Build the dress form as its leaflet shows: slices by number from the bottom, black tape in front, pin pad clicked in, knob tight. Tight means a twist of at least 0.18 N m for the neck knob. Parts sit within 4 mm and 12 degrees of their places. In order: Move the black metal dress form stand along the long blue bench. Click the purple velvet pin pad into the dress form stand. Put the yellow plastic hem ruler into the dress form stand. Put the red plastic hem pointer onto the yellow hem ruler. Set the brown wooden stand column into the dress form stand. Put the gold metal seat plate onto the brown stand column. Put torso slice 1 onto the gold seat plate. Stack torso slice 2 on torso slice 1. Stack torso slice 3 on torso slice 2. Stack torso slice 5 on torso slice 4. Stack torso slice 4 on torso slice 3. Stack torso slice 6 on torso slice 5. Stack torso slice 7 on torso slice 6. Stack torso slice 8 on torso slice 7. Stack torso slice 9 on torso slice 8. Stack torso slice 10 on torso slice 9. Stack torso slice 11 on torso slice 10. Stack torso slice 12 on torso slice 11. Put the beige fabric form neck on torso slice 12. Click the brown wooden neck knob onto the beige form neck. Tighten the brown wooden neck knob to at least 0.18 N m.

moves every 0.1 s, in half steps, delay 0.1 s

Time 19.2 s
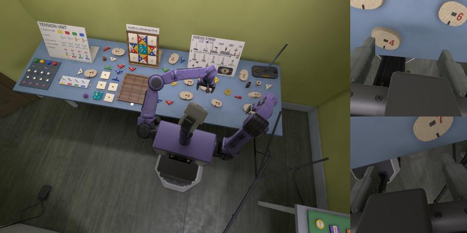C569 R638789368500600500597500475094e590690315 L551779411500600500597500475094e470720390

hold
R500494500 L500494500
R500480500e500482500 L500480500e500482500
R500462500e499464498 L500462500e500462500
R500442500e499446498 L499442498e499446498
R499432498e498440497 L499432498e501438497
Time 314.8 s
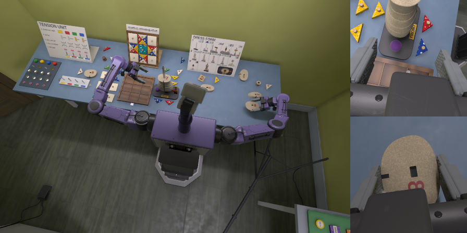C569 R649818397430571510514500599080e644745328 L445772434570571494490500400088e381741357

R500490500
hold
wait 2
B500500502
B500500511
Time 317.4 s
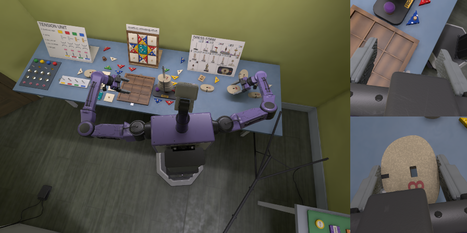C569 R612809430430571494491500600080e638743355 L415772413569571512517500401088e373741323

R370414503500508502500
R370414503500508502500
R370414503500508502500
R370414503500508502500
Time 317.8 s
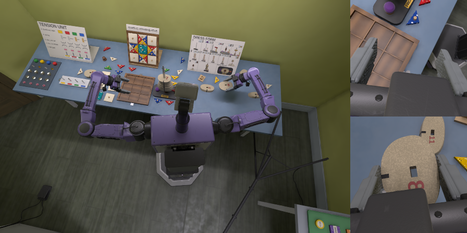C569 R595798430430571497495499600080e639742350 L415772413569571512517500401088e373741323

R370414503500508500500
R372416503500508500500
R372416501500508500500
R370416501500508502500
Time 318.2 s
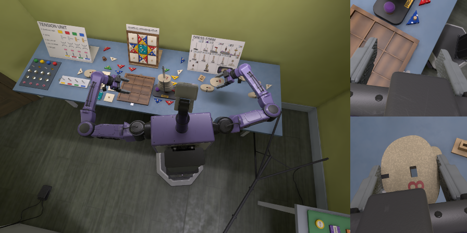C569 R573783431430571500499499600080e639740352 L415772413569571512517500401088e373741323

R370416501500508502500
R370416503500508502500e476464555
R372416503500508502500e470462560
R374416503500508502500
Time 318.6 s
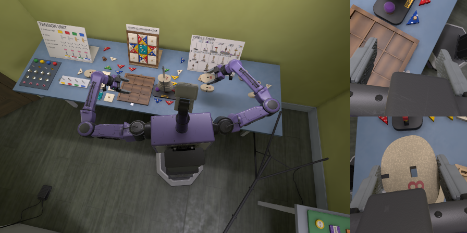C569 R553771431430571503504499600080e636734358 L415772413569571512517500401088e373741323

R374416503500508502500
R372416503500508502500
R370414503500508500500
R370414503500508500500
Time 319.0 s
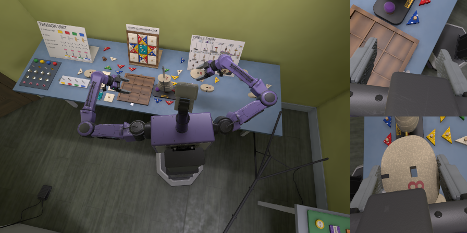C569 R534758431430571506508500600080e630727368 L415772413569571512517500401088e373741323

R371414505500508502500
R371414505500508502500
R373416505500508502500e412432551
R373416505500508502500e405434546
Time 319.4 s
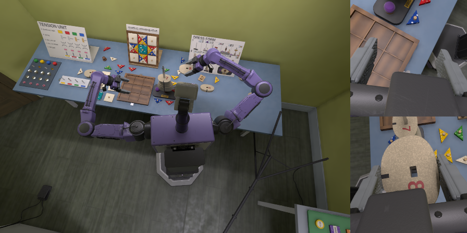C569 R514745431430571508512500599080e619716377 L415773413569571512517500401088e373741323

R375426507500508502500e404442540
R379440508e403448536
R388466508502506502500e408460533
R398490510
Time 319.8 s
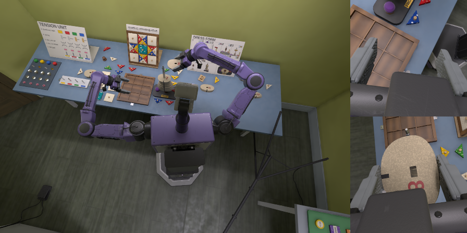C569 R495733432431571511516500599080e604706384 L415773413569571512517500401088e373742323

R409512515
R422526516
R445524512
hold
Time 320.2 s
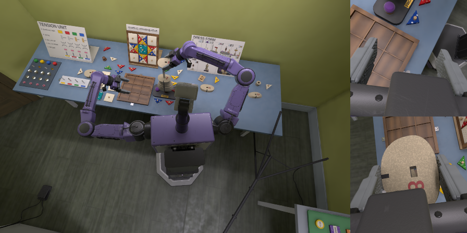C569 R479733433431571512517500598080e592703388 L415772413569571512517500401088e373741323

R491506504500500500500
hold
hold
hold
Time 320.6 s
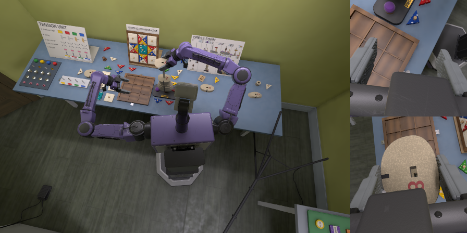C569 R476735434430571512517500598080e589703390 L415772413569571512517500401088e373741323

R498514502
R496526503
R498536502
R500536502
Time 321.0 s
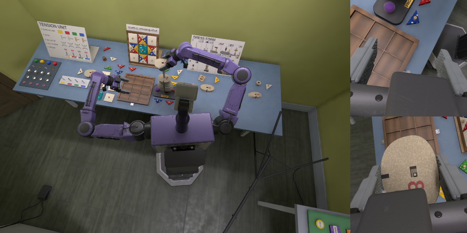C569 R475736434431571512517500598080e588703390 L415773413569571512517500401088e373741323

hold
hold
R500504500
hold
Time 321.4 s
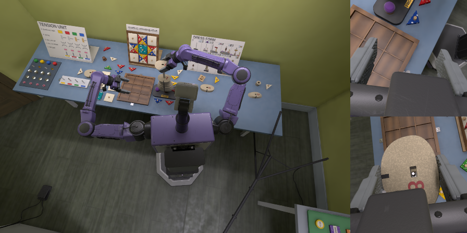C569 R475741435430571512517500598080e589704391 L415772413569571512517500401088e373741323

hold
R500516500
R500534500
R500546498
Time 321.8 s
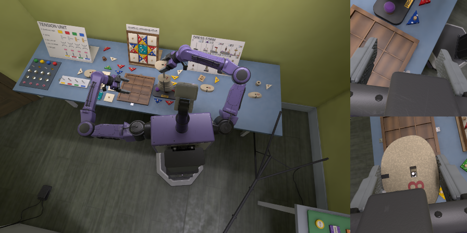C569 R475741435431571512517500598080e589704391 L415772413569571512517500401088e373741323

R502552500e506518509
R500566500e506524511
R500578500e506528513
R502594500e503530516
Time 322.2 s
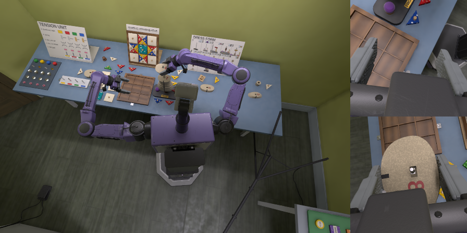C569 R475750434430571512517500598080e589707392 L415772413569571512517500401088e373741323

R502602502e501532516
R502598502e499530516
R502586502e499528514
R502568500e496522513
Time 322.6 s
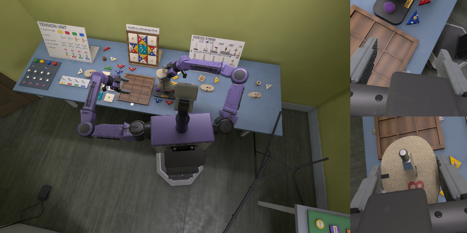C569 R475765434430571512517500598080e589711394 L415772413569571512517500401088e373741323

R502550500e498516509
R500532500e497510505
Re498506502
hold
